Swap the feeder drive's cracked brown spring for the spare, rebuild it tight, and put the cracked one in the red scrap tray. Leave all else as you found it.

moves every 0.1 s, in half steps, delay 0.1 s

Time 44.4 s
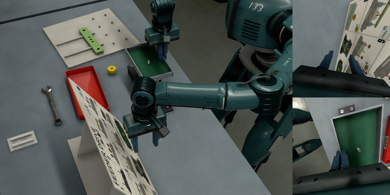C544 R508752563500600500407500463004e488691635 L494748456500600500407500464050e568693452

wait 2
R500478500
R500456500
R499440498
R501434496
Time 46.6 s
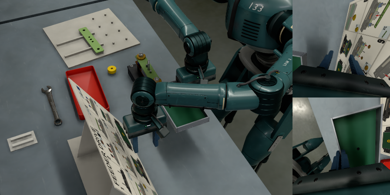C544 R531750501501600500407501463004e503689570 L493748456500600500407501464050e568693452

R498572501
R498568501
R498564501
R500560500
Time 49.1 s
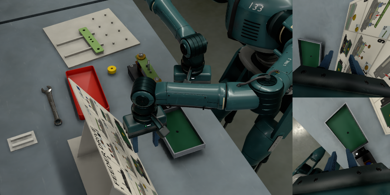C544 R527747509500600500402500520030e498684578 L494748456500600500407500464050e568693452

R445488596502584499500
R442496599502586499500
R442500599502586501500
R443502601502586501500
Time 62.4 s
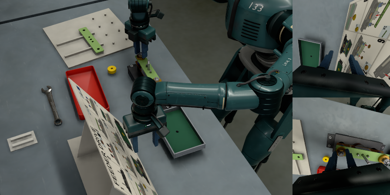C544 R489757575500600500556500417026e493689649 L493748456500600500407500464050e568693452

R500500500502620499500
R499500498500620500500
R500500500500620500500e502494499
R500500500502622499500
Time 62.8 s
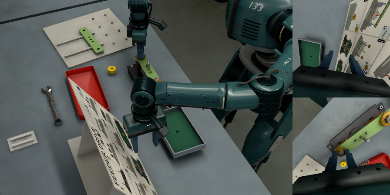C544 R489757575500600500472500404026e493688649 L494748456500600500407500464050e568693452

R500498500502620499500
R500500500500620500500
R500500500501620502500e501492498
R500500500502620501500
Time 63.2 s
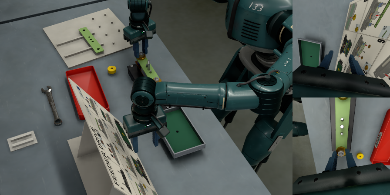C544 R489757575500600500408500460026e493687649 L494748456500600500407500464050e568693452

R500500500502620499500
R500500500500620500500
R500500500500622500500e501490498
R500500500500622500500
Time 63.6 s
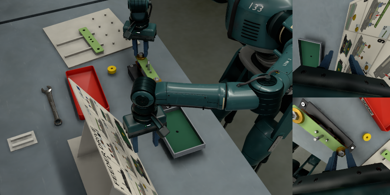C544 R489757575500600500410500544026e494686648 L493748456500600500407500464050e568693452

R500500500502620499500
R500500500502620499500
R500500500502620501500e499494498
R500500500502620501500
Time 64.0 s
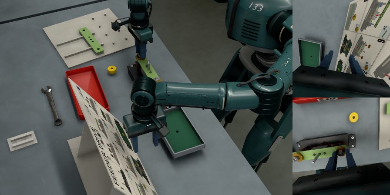C544 R489757575500600500477500597026e494685648 L493748456500600500407500464050e568693452

R500500500500620500500e502490499
R500500500500620500500
R500500500502620499500
R502500499502612499474
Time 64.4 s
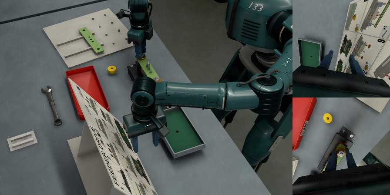C544 R489757575500600500560500580026e494684648 L493748456500600500407500464050e568693452

R500500500500572500500
hold
R500500500500504500500
R500500500500492500500
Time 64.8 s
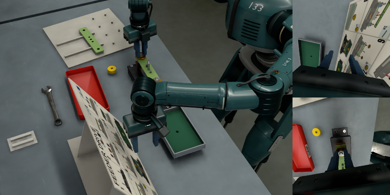C544 R489757575500600500588500548016e494684648 L494748456500600500407500464050e568693452

R500500500500450500500e500498500
R500500500500404500500
R500500500500382500500e500500500
R498500501500380500500
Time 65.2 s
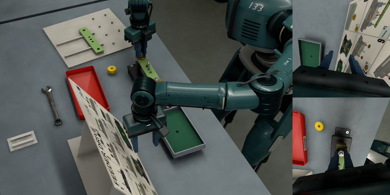C544 R489757575500600500557500582016e494684648 L494748456500600500407500464050e568693452

R498500501498378501500
R498500501498376499500e500504500
R498500499498376501500
R499500498498378501500
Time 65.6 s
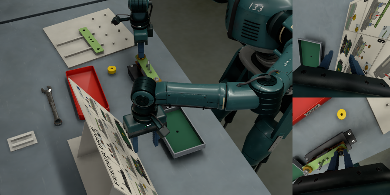C544 R489757575500600500472500596016e494685648 L494748456500600500407500464050e568693452

R499500498498378501500
R499500498498376501500e500502500
R499500498498376499500
R499500498498378499500
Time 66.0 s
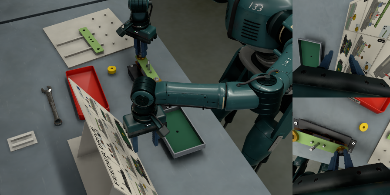C544 R489757575500600501408499539016e493686648 L494748456500600500407500464050e568693452

R499500498498378499500
R499500498498384499500e500502500
R499500498498426499500
hold
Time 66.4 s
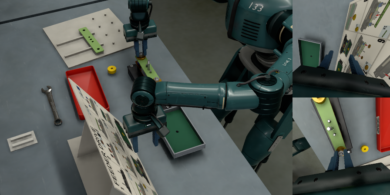C544 R489757575500600500409500458016e493687648 L494748456500600500407500464050e568693452

hold
R499500498500500500500
hold
R499500498498492501500
R499500498498452501500
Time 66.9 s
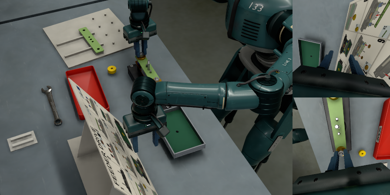C544 R489757575500600500412500453016e493687649 L494748456500600500407500464050e568693452

R499500498498406501500
R499500498498382499500e500502500
R499500498498378499500
R500500500498378501500
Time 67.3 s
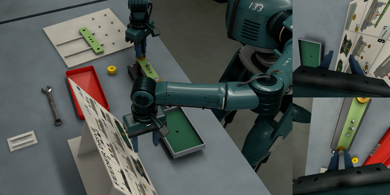C544 R489757575500600500460500408016e493688649 L494748456500600500407500464050e568693452

R500500500498376501500
R500500500498376501500e501502502
R500500500500380500500
R500500500500394500500
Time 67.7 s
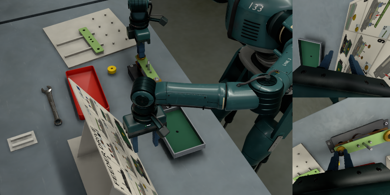C544 R489757575500600500546500411016e493689649 L494748456500600500407500464050e568693452

R500500500499414498500
R500500500499446498500
R500500500500474500515e501494502
R500500500500490500510
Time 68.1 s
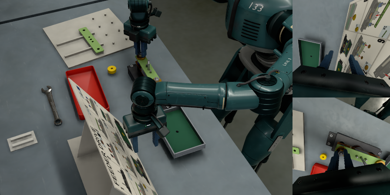C544 R489757575500600500585500447016e493689649 L494748456500600500407500464050e568693452

hold
hold
R500500500500510500500
R500500500500550500500
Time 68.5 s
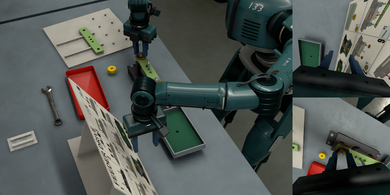C544 R489757575500600501586500448026e493689649 L493748456500600500407500464050e568693452

R500500500500592500500
R500500500500614500500e502492499
R500500500500620500500
R500498500502622499500
